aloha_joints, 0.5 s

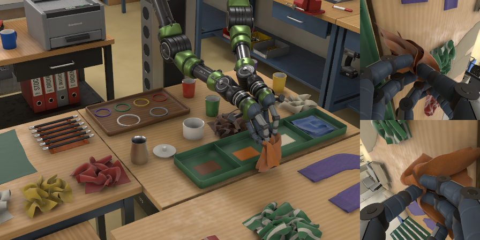R joints -2 31 60 -47 -5 -123, 861 -198 141, 74 8 -67, -68 16 -72, 0, tips 0 -5 144, 12 8 144, -12 7 147. L joints -31 49 28 -108 -23 -65, 834 -140 141, 69 -14 -71, 70 -8 71, 0, tips 0 3 144, 12 -17 144, -12 -9 147. Torso joints 637. Base. Camera 1861 -1159 1003, -73 46 -50, 52 85 1
[-0.534, 0.858, 0.493, -1.893, -0.395, -1.143, 0.00, 0.000, 0.003, 0.144, 0.012, -0.017, 0.144, -0.012, -0.009, 0.147, -0.029, 0.533, 1.054, -0.822, -0.096, -2.145, 0.00, 0.000, -0.005, 0.144, 0.012, 0.008, 0.144, -0.012, 0.007, 0.147, 0.637, 0.000, 0.000, 0.000]

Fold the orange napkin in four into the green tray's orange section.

[-0.542, 0.793, 0.563, -1.861, -0.398, -1.171, 0.00, 0.000, -0.011, 0.137, 0.012, -0.013, 0.143, -0.012, 0.007, 0.140, -0.025, 0.447, 1.156, -0.558, -0.126, -2.412, 0.00, 0.000, 0.010, 0.136, 0.012, 0.003, 0.142, -0.012, -0.009, 0.140, 0.637, 0.000, 0.000, 0.000]
